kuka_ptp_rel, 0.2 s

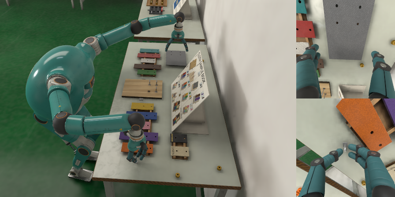R joints 108 89 -67 74 98 -97 -46, 563 -475 888, 0 0 -100, 53 85 0, 13, tips 0 -16 146, 12 15 147, -12 14 147. L joints 126 69 -78 37 -86 104 4, 639 464 951, 0 0 -100, 99 12 0, 126, tips 0 76 146, 12 -74 147, -12 -74 147. Torso joints 329. Base. Camera 733 -1143 1813, -14 76 -64, 98 19 1

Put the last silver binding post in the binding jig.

R: PTP_REL {A1 -0.02, A2 0.28, A3 0.10, A4 0.53, A5 0.11, A6 -0.07, A7 0.29}
R: GRIP(12.9)
L: PTP_REL {A1 0.00, A2 -0.03, A3 -0.01, A4 -0.06, A5 -0.01, A6 0.00, A7 -0.03}
